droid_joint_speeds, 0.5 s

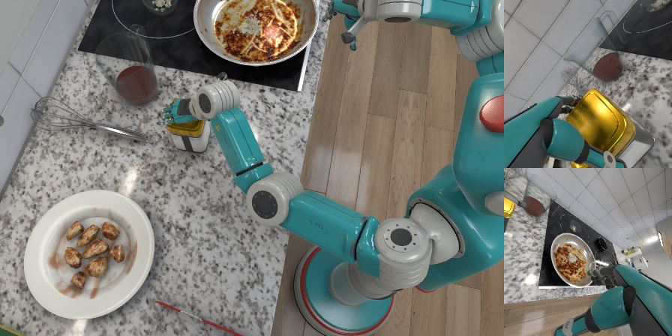R joints 116 11 -73 75 -108 99 -120, 396 3 294, 0 0 -100, 100 0 0, 63, tips 10 -8 81, 14 69 82, 3 70 83, -8 70 80, -19 69 68. L joints 70 30 -34 56 20 -81 52, 495 284 106, 9 -7 -99, -69 -72 -1, 63, tips 14 11 80, 16 -83 75, 2 -80 77, -10 -79 75, -25 -83 55. Torso joints 411. Camera 67 397 877, 31 -20 -93, -54 -84 0

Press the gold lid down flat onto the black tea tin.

[0.01, 0.01, 0.01, 0.05, 0.01, 0.02, 0.03, 0.00, 0.000, 0.000, 0.000, 0.000, 0.000, 0.000, 0.000, 0.000, 0.000, 0.000, 0.000, 0.000, 0.000, 0.000, 0.000, 0.03, 0.02, 0.02, 0.06, 0.01, -0.08, 0.00, 0.00, -0.006, 0.028, -0.020, -0.004, -0.012, -0.015, 0.000, -0.017, -0.013, 0.001, -0.019, -0.014, 0.007, -0.002, -0.001, 0.001]
